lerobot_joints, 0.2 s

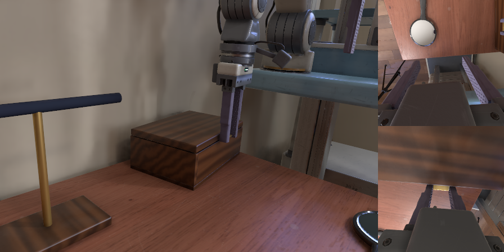R joints -6 22 136 -1 21 86, 575 -154 83, 0 0 -100, -98 -18 0, 30. L joints -24 -3 124 0 59 24, 542 66 262, 0 0 -100, 0 -100 0, 80. Torso joints 655. Camera 1026 130 249, -73 -63 -28, -67 74 6
{"right_j1.pos": -6.2, "right_j2.pos": 22.5, "right_j3.pos": 136.4, "right_j4.pos": -0.5, "right_j5.pos": 21.2, "right_j6.pos": 86.4, "right_grip.pos": 37, "left_j1.pos": -24.4, "left_j2.pos": -2.8, "left_j3.pos": 123.8, "left_j4.pos": 0.0, "left_j5.pos": 58.9, "left_j6.pos": 24.4, "left_grip.pos": 100, "t1.pos": 655.0}

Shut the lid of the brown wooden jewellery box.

{"right_j1.pos": -6.1, "right_j2.pos": 22.6, "right_j3.pos": 136.4, "right_j4.pos": -0.4, "right_j5.pos": 21.0, "right_j6.pos": 86.2, "right_grip.pos": 34, "left_j1.pos": -24.4, "left_j2.pos": -2.8, "left_j3.pos": 123.8, "left_j4.pos": 0.0, "left_j5.pos": 59.0, "left_j6.pos": 24.4, "left_grip.pos": 100, "t1.pos": 654.9}
